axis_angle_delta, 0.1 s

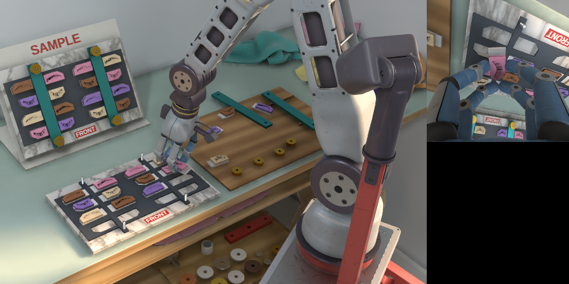R 708 -38 85, 18 -2 -98, 6 100 -1, 19, tips 18 -17 146, 18 18 147, -18 9 143, -18 -6 143. Base. Camera 94 1056 1051, 34 -73 -59, -89 -46 5

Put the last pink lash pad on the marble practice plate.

position: 1.7 6.8 -0.4; rotation: 0.03 -0.01 1.00 20.1; gripper: 0.4; thumb: 0.0 0.7 -0.2; index: 0.0 -1.1 -0.4; middle: 0.0 0.0 -0.1; ring: 0.0 -0.1 0.0
base: 0.0 0.0 0.0
